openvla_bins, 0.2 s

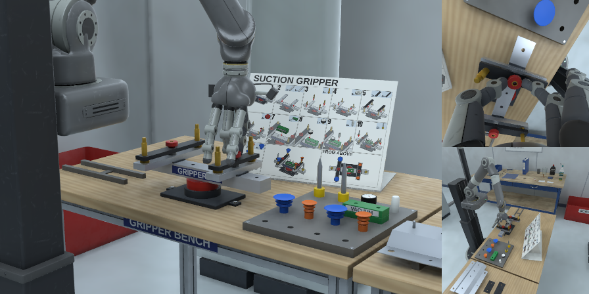R 32 4 1746, -1 98 21, -37 19 -91, 27, tips 0 -27 175, 30 107 171, 0 22 178, -30 95 176. Base. Camera 555, -1 -97 -24

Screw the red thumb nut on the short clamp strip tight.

128 128 127 127 53 110 50 128 124 128 128 127 129 128 131 128 128 128 128 128 128 128
